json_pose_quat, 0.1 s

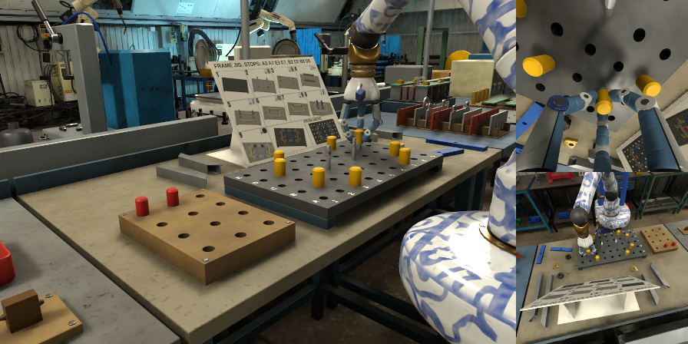R 525 -269 74, 0 0 -100, 100 0 0, 17, tips 0 -15 146, 16 10 146, -12 8 146. Base. Camera -33 635 298, 69 -66 -29, -70 -72 -2
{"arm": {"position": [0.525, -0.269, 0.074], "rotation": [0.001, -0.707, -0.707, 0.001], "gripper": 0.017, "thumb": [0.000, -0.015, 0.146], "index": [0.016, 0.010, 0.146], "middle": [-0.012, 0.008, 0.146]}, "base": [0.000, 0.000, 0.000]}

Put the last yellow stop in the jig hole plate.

{"arm": {"position": [0.524, -0.269, 0.074], "gripper": 0.002, "thumb": [0.000, 0.004, 0.135], "index": [-0.012, -0.007, 0.126], "middle": [0.011, 0.000, 0.132]}}
